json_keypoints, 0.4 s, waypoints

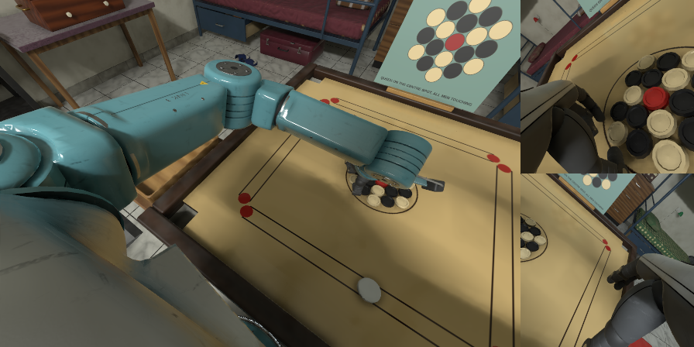R 526 -211 870, 0 0 -100, 100 0 0, 96, tips 15 -12 123, 21 106 124, 4 106 125. L 599 82 706, 0 0 -100, -82 -57 0, 25, tips 16 -19 107, 16 -75 107, 6 -43 74. Camera 222 49 1143, 44 40 -81, 67 -74 0
{"right": {"points": [526.4, -211.5, 990.4, 468.4, -211.5, 870.5, 584.4, -211.5, 870.4], "thumb": [15.0, -11.9, 123.1], "index": [21.2, 105.6, 124.3], "middle": [4.0, 106.1, 125.3]}, "left": {"points": [599.3, 82.7, 826.2, 580.4, 69.5, 706.3, 617.3, 95.2, 706.1], "thumb": [16.2, -18.9, 106.6], "index": [16.3, -74.6, 107.2], "middle": [6.3, -43.3, 73.9]}}

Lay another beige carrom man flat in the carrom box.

{"right": {"points": [526.5, -211.5, 990.4, 468.4, -211.6, 870.4, 584.4, -211.6, 870.4]}, "left": {"points": [600.4, 81.3, 816.1, 581.7, 68.0, 696.2, 618.6, 93.8, 696.0], "thumb": [15.8, -18.8, 106.6], "index": [15.8, -74.7, 107.2], "middle": [6.3, -43.3, 74.0]}}
